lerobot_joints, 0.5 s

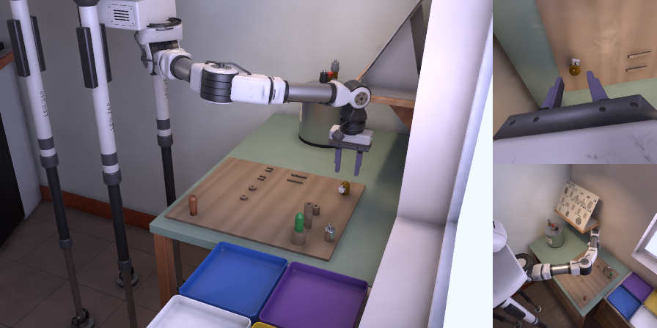R joints 39 92 -98 78 -86 83 127, 842 -6 89, -1 0 -100, -100 -3 1, 44. Torso joints 667. Base. Camera 1095 -1257 741, -37 81 -46, 91 41 0
{"j1.pos": 39.1, "j2.pos": 92.3, "j3.pos": -98.1, "j4.pos": 78.0, "j5.pos": -86.0, "j6.pos": 82.9, "j7.pos": 126.9, "grip.pos": 40, "t1.pos": 666.6, "forward.pos": 0.0, "left.pos": 0.0, "turn_left.pos": 0.0}

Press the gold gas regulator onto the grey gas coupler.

{"j1.pos": 41.5, "j2.pos": 93.9, "j3.pos": -96.2, "j4.pos": 82.4, "j5.pos": -85.3, "j6.pos": 84.3, "j7.pos": 98.2, "grip.pos": 40, "t1.pos": 666.7, "forward.pos": 0.0, "left.pos": 0.0, "turn_left.pos": 0.0}
